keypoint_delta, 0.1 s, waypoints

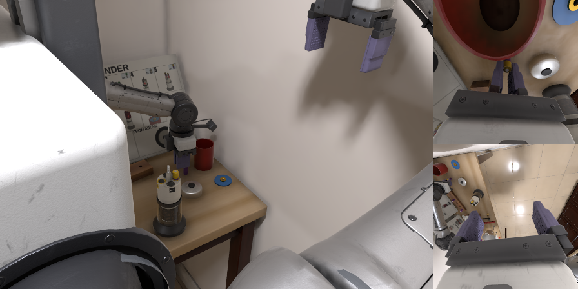R 202 184 555, 0 100 0, 61 0 -79, 94. L -70 644 882, 0 100 0, 40 0 -92, 13. Base. Camera 692, 3 55 84, 100 -5 0

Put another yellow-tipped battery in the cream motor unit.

R500500500 L498464482494499512504499488 B499500500
